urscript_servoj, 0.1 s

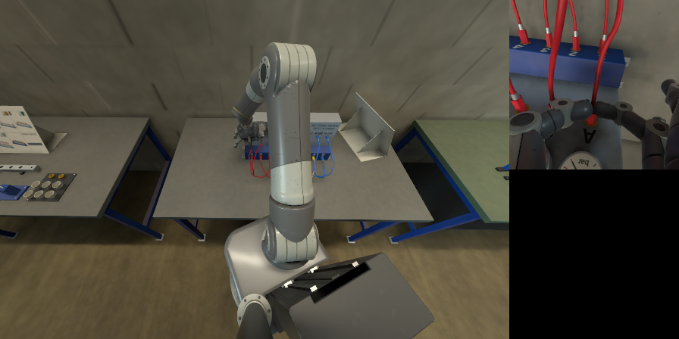R joints 20 38 15 106 -51 34 -50, 650 -137 961, 22 -22 -95, 38 92 -12, 1, tips 0 -14 159, 30 98 175, 0 10 161, -30 98 175. Torso joints 841. Base. Head -24 56. Camera 5 128 1698, 51 -22 -83, -40 -91 0
servoj([0.3486, 0.6603, 0.2560, 1.8436, -0.8961, 0.5868, -0.8710])
rq_move(254)
set_thumb([0.000, -0.014, 0.159])
set_index([0.030, 0.098, 0.175])
set_middle([0.000, 0.010, 0.161])
set_ring([-0.030, 0.098, 0.175])
set_torso([0.841])
set_base([0.000, 0.000, 0.0000])
set_head([-0.4157, 0.9858])

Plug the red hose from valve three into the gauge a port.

servoj([0.3494, 0.6600, 0.2573, 1.8392, -0.8964, 0.5904, -0.8760])
rq_move(238)
set_thumb([0.000, -0.019, 0.158])
set_index([0.030, 0.119, 0.162])
set_middle([0.000, 0.017, 0.160])
set_ring([-0.030, 0.124, 0.157])
set_base([0.000, 0.000, 0.0001])
